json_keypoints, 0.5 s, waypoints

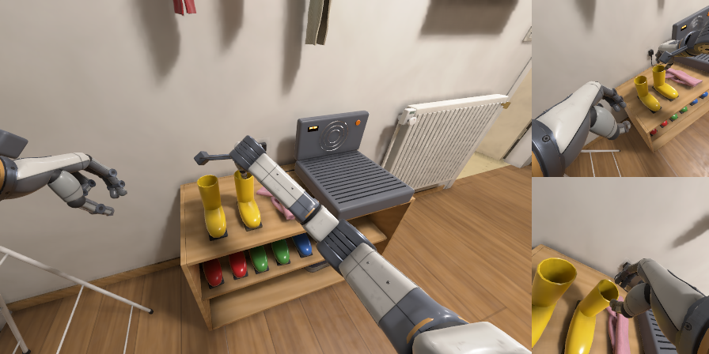R 656 -135 199, 34 -9 -94, 92 -19 35, 32, tips 15 23 124, 24 70 125, 6 70 125, -10 40 66, -22 39 59. L 482 151 300, 7 -36 -93, -97 20 -15, 27, tips 15 -26 124, 24 -68 126, 6 -68 125, -10 -40 66, -22 -39 60. Head -19 36. Camera 123 -28 557, 77 -26 -59, -32 -95 0
{"right": {"points": [615.1, -125.0, 310.9, 632.5, -130.4, 189.5, 680.0, -140.3, 207.8], "thumb": [15.2, 23.2, 124.4], "index": [23.9, 70.1, 125.4], "middle": [6.5, 69.9, 125.3], "ring": [-9.7, 40.0, 65.8], "little": [-21.6, 39.4, 59.2]}, "left": {"points": [473.9, 194.1, 411.4, 459.6, 155.9, 296.1, 505.0, 146.6, 303.1], "thumb": [15.0, -25.9, 124.4], "index": [23.6, -68.0, 125.5], "middle": [6.0, -67.7, 124.9], "ring": [-9.9, -39.9, 66.0], "little": [-21.7, -38.9, 59.7]}, "head": [-0.327, 0.627]}

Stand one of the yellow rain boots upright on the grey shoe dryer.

{"right": {"points": [614.5, -123.7, 270.0, 637.7, -130.2, 150.8, 673.7, -137.8, 164.6], "thumb": [15.3, 30.6, 123.4], "index": [23.9, 65.1, 125.4], "middle": [6.5, 64.3, 124.3], "ring": [-9.8, 40.1, 65.9], "little": [-21.1, 39.3, 58.3]}, "left": {"points": [473.9, 194.0, 411.3, 459.6, 155.9, 296.1, 504.9, 146.5, 303.0], "thumb": [15.2, -25.8, 124.4], "index": [23.7, -67.2, 125.6], "middle": [6.0, -67.1, 125.3], "ring": [-10.0, -40.0, 65.4], "little": [-21.5, -38.8, 59.8]}}
